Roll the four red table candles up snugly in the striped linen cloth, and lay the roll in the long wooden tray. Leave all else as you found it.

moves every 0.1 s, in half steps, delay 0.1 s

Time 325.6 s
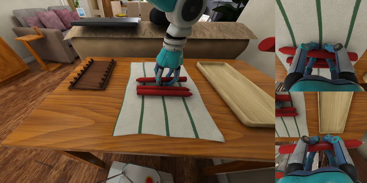C545 R574518289500600500565500424010t500488623i512500623m500512623r488500623e632447250 L525557321498600500574501567022t500517623i517500623m500482623r483500623e463471306

hold
Lt500504500i504500500m500497500r496500500
hold
hold
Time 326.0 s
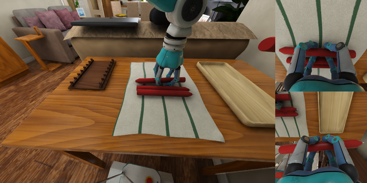C545 R574518289500600500565500424010t500488623i512500623m500512623r488500623e632447250 L525558321498600500574501567027t500520623i521500623m500479623r480500623e463471306

hold
Lt500503500i503500500m500496499r497500500
Lr497500500
Lm500497500
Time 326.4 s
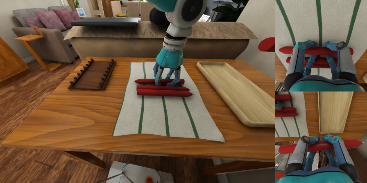C545 R574518289500600500565500424010t500488623i512500623m500512623r488500623e632447250 L525557321498600500574501567035t500524623i524500623m500476623r476500623e463471306

Lm500500501
Lt500504500i503500500m500497500r496500500
Lm500498500
hold
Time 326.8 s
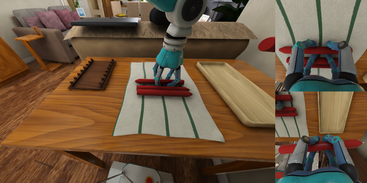C545 R574518289500600500565500424010t500488623i512500623m500512623r488500623e632447250 L525557321498600500574501567041t500527623i527500623m500473623r473500623e463471306

hold
hold
hold
L500486498
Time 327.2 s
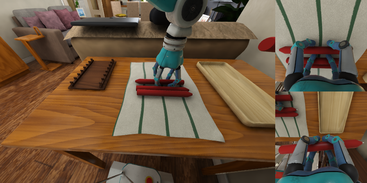C545 R574518289500600500565500424010t500488623i512500623m500512623r488500623e632447250 L525557321498600500574501567043t500529623i528500623m500472623r471500623e463471306

L498464498
L496456496t500508500i508500500m500491500r492500500
L494470486500502498500t500516500i516500500m500483500r484500500
L492486478t500523500i523500500m500476500r477500500
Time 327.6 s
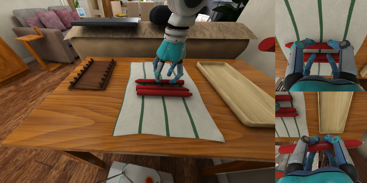C545 R574518289500600500565500424010t500488623i512500623m500512623r488500623e632447250 L525551320498600500574501567052t500533623i532500623m500468623r468500623e462467307

L490492478500502498500t500525500i527500500m500473500r473500500
L490494478t500526500i528500500m500472500r472500500
L490492478500502498500t500518500i522500499m500478499r478500499
L494494482t500510500
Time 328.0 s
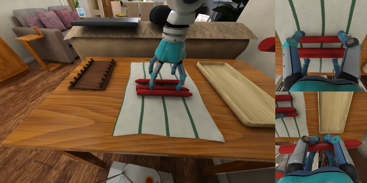C545 R574518289500600500565500424010t500488623i512500623m500512623r488500623e632447250 L523550316500600500575500566116t500565624i564500624m500435624r436500624e459464308

L496496490t500505499
L498496496
hold
hold
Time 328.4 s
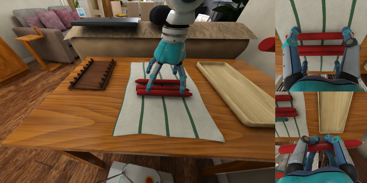C545 R574518289500600500565500424010t500488623i512500623m500512623r488500623e632447250 L522550314500600500575500566126t500572623i572500623m500427623r427500623e458463309

hold
hold
L500496500
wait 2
L504500502488500502500
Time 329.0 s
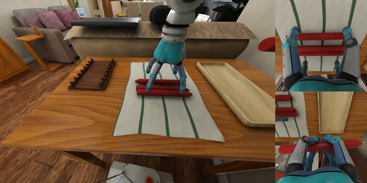C545 R574518289500600500565500424010t500488623i512500623m500512623r488500623e632447250 L522550314500600500575500566126t500573623i572500623m500427623r427500623e458463309

L508502504476500502500
L506506504476500502500
L504512502484502502500
L502516496
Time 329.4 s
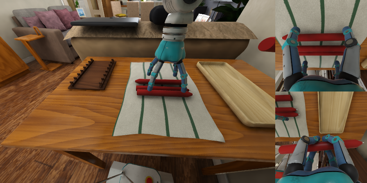C545 R574518289500600500565500424010t500488623i512500623m500512623r488500623e632447250 L523552315499599485575511565126t500573623i572500623m500427623r427500623e459469308

L502518492
L500512488504500500500
L500504486508498498500
L498500484510500498500
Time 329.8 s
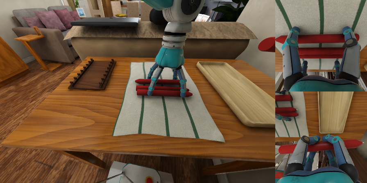C545 R574518289500600500565500424010t500488623i512500623m500512623r488500623e632447250 L524555313498599484576511564126t500573623i572500623m500427623r427500623e460472307

L498500482510500500500
L500500484510500500500
L500500484510500498500e504482500
Re498492500 L498502484512500498500e508480498
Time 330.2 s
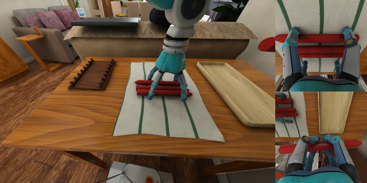C545 R574518289500600500565500424010t500488623i512500623m500512623r488500623e632447250 L523556310499600493576505565126t500573623i572500623m500427623r427500623e460470308

L498502488512500500500t500495500i495500500m500505500r505500500
L500500494508500500500t500494500i494500500m500506500r506500500
L500498502t500491500i491500500m500509500r509500500
L500494506t500496500i495500500m500505500r505500500
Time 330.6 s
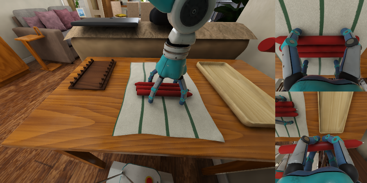C545 R574518289500600500565500424010t500488623i512500623m500512623r488500623e632446250 L523558308500600500576500565124t500568623i568500623m500431623r432500623e461467307

L500494508t500493500i492500500m500508500r508500500
L500496506t500492500i490500500m500510500r510500500
L500496506t500492500i495500500m500505500r505500500
Lt500494500i495500500m500505500r505500500
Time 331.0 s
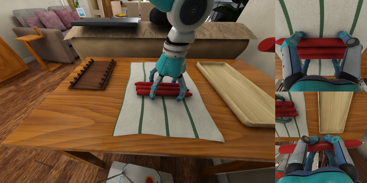C545 R574518289500600500565500424010t500488623i512500623m500512623r488500623e632446250 L523557310500600500576500565105t500559623i558500623m500441623r441500623e461467307

Lt500503500i496500500m500504500r504500500
Lt500499501i489500500m500511500r511500500
Lt500498500i499500500m500501500r501500500
Lt500497500i496500500m500503500r504500500
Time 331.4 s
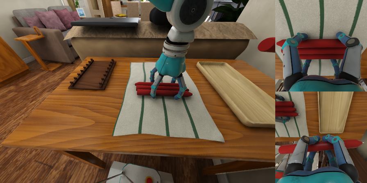C545 R574518289500600500565500424010t500488623i512500623m500512623r488500623e632446250 L523557311500600500576500565094t500556624i551500623m500448623r450500623e461467307

Lt500497500i494500500m500505500r505500500
Lt500499500i496500500m500503500r503500500
Lt500501500i502500500m500498500r497500500
Lt500503500i505500500m500495500r493500500
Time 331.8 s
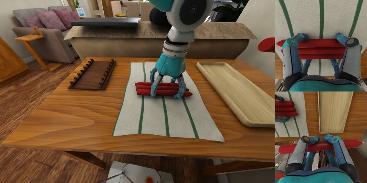C545 R574518289500600500565500424010t500488623i512500623m500512623r488500623e632446250 L523557311500600500576500565093t500554623i551500623m500448623r450500623e461467307

Li506500500m500495500r493500500
Lm500496500
Li502500500
Lm500499500
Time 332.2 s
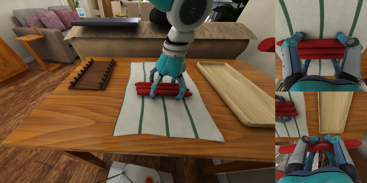C545 R574518289500600500565500424010t500488623i512500623m500512623r488500623e632446250 L523557311500600500576500565100t500557623i557500623m500443623r443500623e461467307

Lt500503500i503500500m500497500r497500500
Lt500504500i504500500m500496500r496500500
Li503500500
hold
Lt500503500i503500500m500497500r497500500
Lt500504500i504500500m500496500r496500500
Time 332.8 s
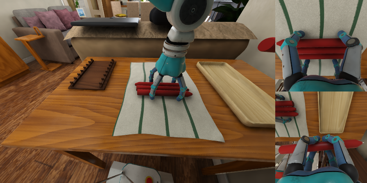C545 R574518289500600500565500424010t500488623i512500623m500512623r488500623e632446250 L523557311500600500576500565108t500561623i560500623m500439623r439500623e461467307

Li504500500
hold
L500494500
L500480500
R498496498 L496462498
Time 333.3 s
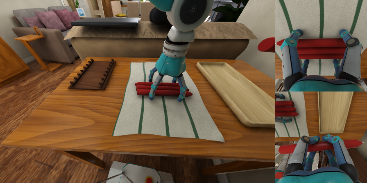C545 R574518289500600500565500424010t500488623i512500623m500512623r488500623e632446250 L523557311500600500576500565116t500565623i565500623m500436623r436500623e461467307

R494498498 L480456498
R486502498 L460458498
R470510498 L432460498
R458518498 L408462496t500496500i496500500m500503500r503500500
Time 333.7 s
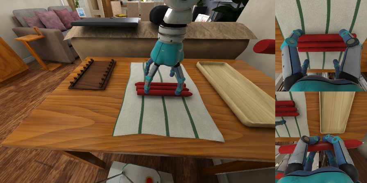C545 R572519289500600500565500424010t500488623i512500623m500512623r488500623e631446251 L517548311500600500576500565116t500565623i565500623m500436623r436500623e456460309

R452522498 L396464492i496500501m500504501r504500501
R452524498 L396468490t500492501i490500502m500510502r510500502
R452524500 L398472490t500495500i496500500m500506500r504500500
R452524500 L396474488t500491500i492500499m500509499r506500499e408464492
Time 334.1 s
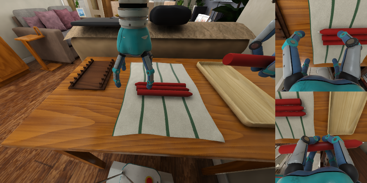C545 R563524289500600500566500424010t500488623i512500623m500512623r488500623e625450260 L498542309500600500576500565107t500560624i560500624m500440624r440500624e436450312

R450526498 L398476488t500493499i493500498m500507498r508500498e412462484
R448526500 L398474490t500493499i491500499m500509499r509500499
R448524500e458518540 L400474492t500494500i489500500m500511500r511500500
R446524500e452518540 L406474492t500494500i488500500m500511500r512500500
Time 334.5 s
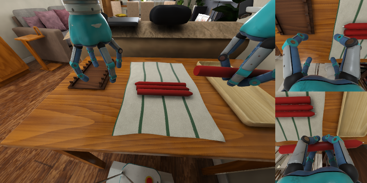C545 R550531290500600500565500424010t500488623i512500623m500512623r488500623e617454269 L472536307500600500576500565085t500550623i549500623m500452623r451500623e415442309

R444526500e452522538 L442484494t500494500i495500500m500505500r505500500
R446528500e452528534 L482492498t500493500i495500500m500504500r505500500
R448526502e448524532 Lt500501500i499500500m500501500r501500500
R446524502 Lt500497500i492500499m500508499r508500499
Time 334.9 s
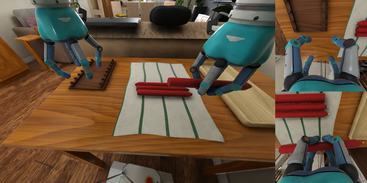C545 R538538290500600500565500424011t500488623i512500623m500512623r488500623e607460278 L462534307500600500576500565069t500542623i541500623m500459623r459500623e403439304

R446526498 Lt500496500i498500500m500502500r502500500
R450526500 L500496498t500496500i496500500m500504500r504500500
R460528502 Lt500492499i492500499m500508499r508500499
R468528502 Lt500499500i501500500m500498500r499500500
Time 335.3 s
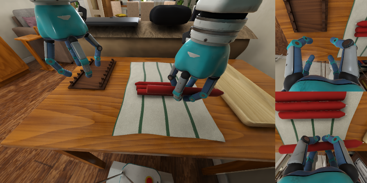C545 R527545290500600499565500424011t500488623i512500623m500512623r488500623e596465284 L462534307500600500576500565062t500539623i537500623m500464623r463500623e403439304

R476528500
R482528498
R484526500
R484524500
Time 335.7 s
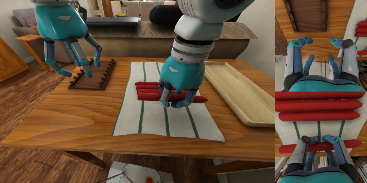C545 R522552291500600500565500424011t500488623i512500623m500512623r488500623e589471286 L462534306500600500576500565063t500538623i537500623m500462623r462500623e403439304

R490514500
hold
hold
R500496498
hold
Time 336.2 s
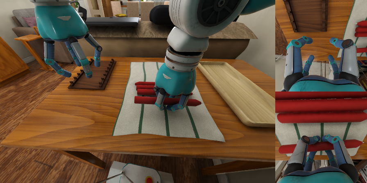C545 R520555291500600500565500424011t500488623i512500623m500512623r488500623e587474286 L462534306500600500576500565063t500538623i538500623m500462623r462500623e403439304

R500502498
R500506500
R500506500
R500504498
Rt500499500i501500500m500501500r499500500
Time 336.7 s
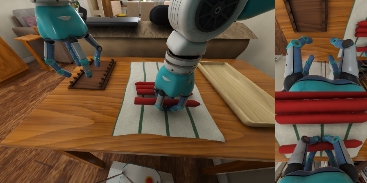C545 R520556291500600500565500424011t500488623i512500623m500512623r488500623e587475286 L462534306500600500576500565063t500538623i538500623m500462623r462500623e403439304

Rt500497500i503500500m500503500r497500500
R500496498t500496500i504500500m500504500r496500500
hold
hold
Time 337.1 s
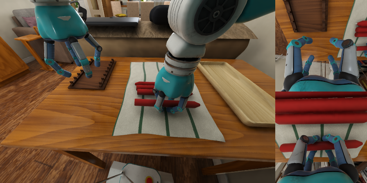C545 R520557291500600500565500424014t500486623i514500623m500513623r486500623e587475286 L462534306500600500576500565063t500538623i538500623m500462623r462500623e403439304

Rt500497500i504500500m500504500r496500500
hold
hold
hold
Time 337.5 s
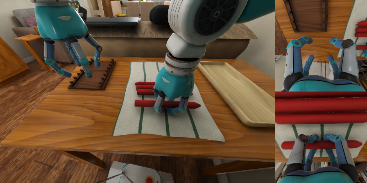C545 R520557291500600500565500424023t500482623i518500623m500518623r482500623e587475286 L462534306500600500576500565063t500538623i538500623m500462623r462500623e403439304

Rt500497500i503500500m500503500r497500500
hold
hold
hold
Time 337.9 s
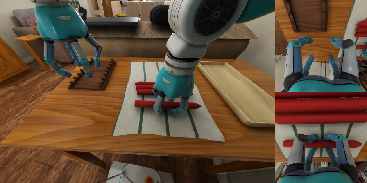C545 R520557291500600500565500424027t500479623i520500623m500520623r480500623e587475286 L462534306500600500576500565063t500538623i538500623m500462623r462500623e403439304

Rt500497500i503500500m500504500r497500500
Rr497500500
hold
hold
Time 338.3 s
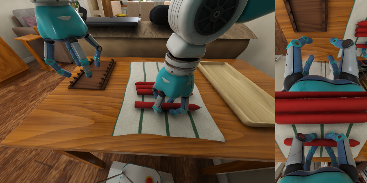C545 R520557291500600500565500424034t500476623i524500623m500524623r476500623e587475286 L462534306500600500576500565063t500538623i538500623m500462623r462500623e403439304

Rt500497500i504500500m500503500r497500500
Rr497500500
hold
hold
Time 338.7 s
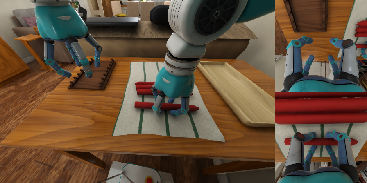C545 R520557291500600500565500424041t500473623i527500623m500527623r473500623e587475286 L462534306500600500576500565063t500538623i538500623m500462623r462500623e403439304

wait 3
R500494498
R502492498
R502492500
R500494500
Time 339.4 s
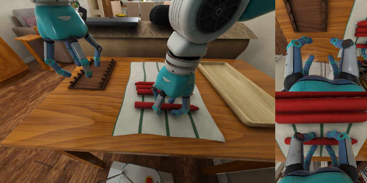C545 R521556291500600500565500424041t500473623i528500623m500528623r473500623e587475286 L462534306500600500576500565063t500538623i538500623m500462623r462500623e403439304

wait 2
R500498498
Rt500504500i497500500m500497500r504500500
R498498498t500505500i490500500m500490500r505500500
Rt500505500r505500500
Rt500505500i495500500m500496500r505500500
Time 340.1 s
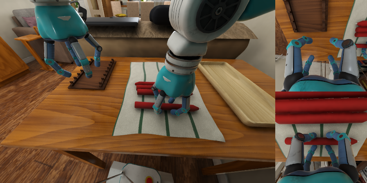C545 R520556291500600500565500424038t500475623i527500623m500526623r474500623e587475286 L462534306500600500576500565063t500538623i538500623m500462623r462500623e403439304

Rt500503500i501500500m500501500r506500500
Rt500502499i495500498m500494498r505500498
Rt500505497i489500495m500488495r509500495
Rt500509495i484500493m500484493r513500493
Rt500509496
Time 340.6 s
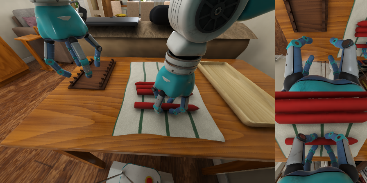C545 R520556291500600500565500424029t500478623i522500623m500521623r478500623e587475286 L462534306500600500576500565063t500538623i538500623m500462623r462500623e403439304

Ri486500494m500486494r511500495
R500496498
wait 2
R500470506
R500446514
R500446524
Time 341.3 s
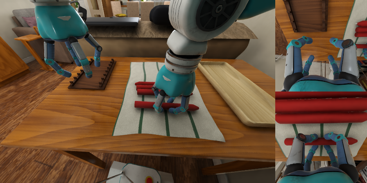C545 R520554292500600500565500424028t500479622i521500623m500520623r479500622e587473286 L462534306500600500576500565063t500538623i538500623m500462623r462500623e403439304

R500460532
R502474546
R502486556
R504494560
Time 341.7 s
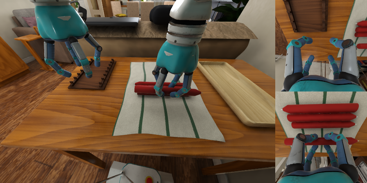C545 R520546298500600500565500424027t500479622i521500623m500520623r479500622e588468286 L462534306500600500576500565063t500538623i538500623m500462623r462500623e403439304

R504496560m501487495
R504502546m501487495r511501496
R502510530m501487495r511501496
R502516514m501486494r511501496
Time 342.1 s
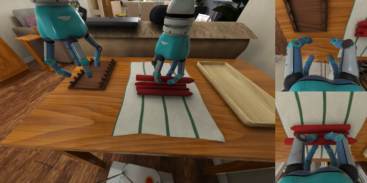C545 R521546311500600499565500424027t500479622i521500623m500520623r479500622e585469287 L462534306500600500576500565063t500538623i538500623m500462623r462500623e403439304

R502518502i486501494m502486494r511501495
R500510498i487501494m502487494r511501495
Rm502487494r511501495
Ri487501495m502487494r511501496
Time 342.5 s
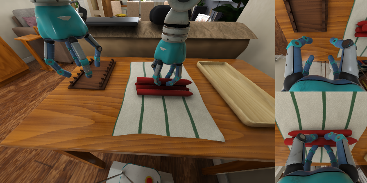C545 R522550314500600499565500424027t500479622i521500623m500520623r479500623e585472287 L462534306500600500576500565063t500538623i538500623m500462623r462500623e403439304

Ri487501495m502487494r511501496
Ri487501494m502487494r511501495
R500500498i486501494m502487494r511501495
R500502498i487501494m502487494r511501495
R500504498500498498500i487501494m502487494r511501495
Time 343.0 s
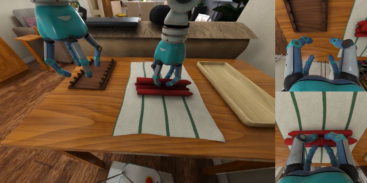C545 R522551314500600500565500424027t500479622i521500623m500520623r479500623e585472287 L462534306500600500576500565063t500538623i538500623m500462623r462500623e403439304

R500504498i487501494m502487494r511501495
Ri487501494m502487494r511501495
R500498498i487501494m502487494r511501495
Ri487501495m502487494r511501496
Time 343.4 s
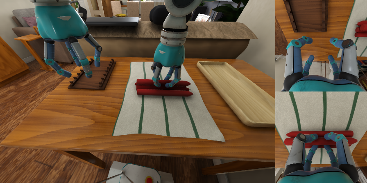C545 R522552313501600500566499425027t500479622i521500623m500520623r479500622e584473287 L462534306500600500576500565063t500538623i538500623m500462623r462500623e403439304

Rt500506498i490501496m502490496r508501497
Rt500502499i496500499m501496499r503500499
Rt500499500i501500500m500501500r499500500
Rt500498500i502500500m500502500r498500500
Rt500497500i503500500m500503500r498500500
hold
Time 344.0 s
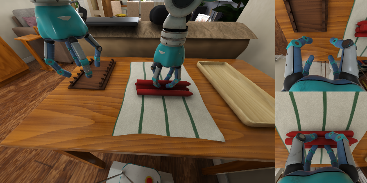C545 R522552313501600500566499425032t500477623i523500623m500523623r477500623e584473287 L462534306500600500576500565063t500538623i538500623m500462623r462500623e403439304

Rr499500500
Rt500501500
Rt500501500m500501500
Rt500499500i501500500r499500500
Rm500501500
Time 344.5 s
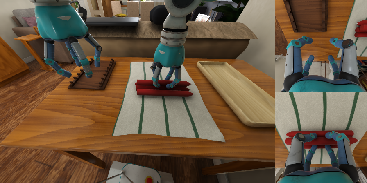C545 R522552313501600500566499425036t500475623i525500623m500525623r475500623e584473287 L462534306500600500576500565063t500538623i538500623m500462623r462500623e403439304

Rr499500500
Rr499500500
R500494498 L504498494
R500486498r499500500 L530508474504500500500
R500474498t500496500i505500500m500505500r495500500 L556520452508500500500
R504464496t500491500i509500500m500509500r491500500 L568528442510500500500
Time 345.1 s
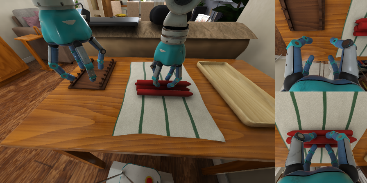C545 R522550313501600500566499425037t500474623i526500623m500525623r474500623e584472287 L467536303500600502576499565063t500538623i538500623m500462623r462500623e406439305

R510458488 L570528440510500500500
R524464468e532466492 L570526438508500498500
R540472448e548468486 L570526438508500498500
R550484430502500500500 L570528438510500498500
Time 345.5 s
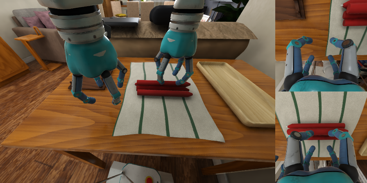C545 R526543309501600500566499425054t500466623i534500623m500534623r466500623e588467286 L482543290500600508576494565063t500538623i538500623m500461623r462500623e427446311

R554496420504500500500t500498501i503500500m500503500r497500500 L564530442510500500500
R554504416508500500500r498500500 L540516464e566524494
R550510414512500500500t500496500i504500500m500504500r496500500 L514502488e520502498
R544516412514500498500 Le500500500
